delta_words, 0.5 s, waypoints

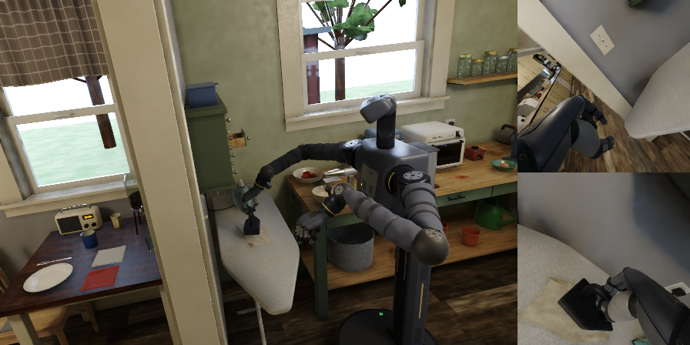R -115 785 1486, 1 100 0, -98 1 -18, 0, tips 19 45 122, 21 58 125, 5 49 124, -12 53 120, -28 55 109. L 101 662 1000, -17 99 -2, 98 17 10, 13, tips 15 -27 124, 15 -66 125, 6 -44 74, -10 -40 66, -21 -39 60. Camera 1794, -4 36 93, 99 10 0

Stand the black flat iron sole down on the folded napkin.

R down 3 away 24 cw 10 tipleft 1t502531481i498482492m500494496r500498499l501499499 L right 3 tipaway 0 open 1t501500500i500500500m500500501r500500500l500500500
